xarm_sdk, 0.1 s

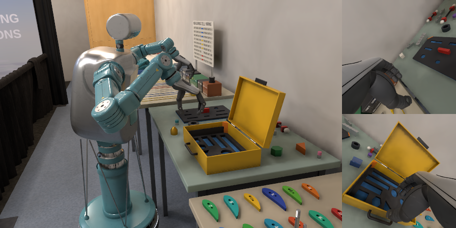R 432 -332 982, 0 0 -100, 100 0 0, 49, tips 15 15 124, 21 79 125, 4 79 125. L 426 338 981, 0 0 -100, -100 -1 0, 50, tips 15 -14 124, 21 -79 125, 4 -79 125. Base. Camera 400 -1417 1347, -4 94 -33, 100 3 -5
right.set_servo_cartesian([431.8, -331.9, 982.1, 180.0, 0.0, 90.3])
right.set_gripper_position(437)
right.move_thumb(15.3, 14.9, 124.3)
right.move_index(21.1, 79.4, 125.5)
right.move_middle(4.2, 79.0, 125.2)
left.set_servo_cartesian([426.3, 338.3, 981.0, -180.0, -0.3, -89.4])
left.set_gripper_position(443)
left.move_thumb(15.2, -14.2, 123.9)
left.move_index(21.0, -79.3, 125.1)
left.move_middle(4.2, -79.1, 125.3)
base.move(0.0, 0.0, 0.0)

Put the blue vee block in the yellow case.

right.set_servo_cartesian([431.2, -331.9, 982.3, 180.0, 0.0, 90.3])
right.set_gripper_position(439)
right.move_thumb(15.5, 14.6, 124.4)
right.move_index(21.1, 79.8, 125.5)
right.move_middle(4.2, 79.2, 125.2)
left.set_servo_cartesian([425.6, 338.4, 981.2, -180.0, -0.3, -89.4])
left.move_thumb(15.4, -14.6, 123.7)
left.move_index(21.0, -79.5, 125.2)
base.move(29.6, -6.8, 1.4)
